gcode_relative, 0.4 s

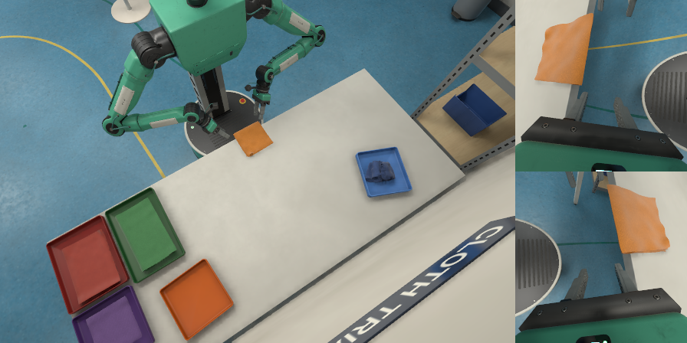R 347 -114 765, 42 47 -77, 88 1 48, 52. L 345 88 766, 44 -47 -77, -87 0 -50, 50. Base. Camera 1022 -309 2015, -31 17 -94, 52 85 -1

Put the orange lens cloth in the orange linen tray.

T1 G91 G1 X-0.9 Y3.0 Z-3.7 A0.7 B-7.5 C0.2 S51.8
T2 G91 G1 X-1.2 Y-0.8 Z-4.7 A-0.2 B-7.4 C0.0 S54.0
